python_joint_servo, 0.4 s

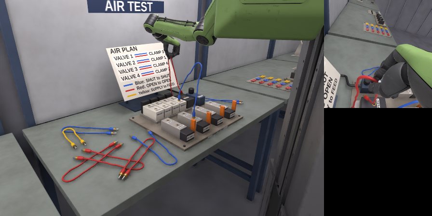R joints 24 51 66 -108 119, 390 -671 1148, 9 -28 -96, -80 -59 10, 0, tips 20 39 124, 21 53 125, 6 33 91, -9 32 92. Torso joints 942. Base. Camera 101 489 1361, 26 -88 -39, -96 -28 0
arm.servo_j([0.419, 0.887, 1.157, -1.877, 2.076])
arm.gripper.move(0.000)
arm.move_thumb(0.020, 0.039, 0.124)
arm.move_index(0.021, 0.053, 0.125)
arm.move_middle(0.006, 0.033, 0.091)
arm.move_ring(-0.009, 0.032, 0.092)
torso.move(0.942)
base.move(0.000, 0.000, 0.000)

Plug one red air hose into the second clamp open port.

arm.servo_j([0.412, 0.892, 1.168, -1.882, 2.074])
arm.move_thumb(0.020, 0.040, 0.124)
arm.move_index(0.021, 0.052, 0.125)
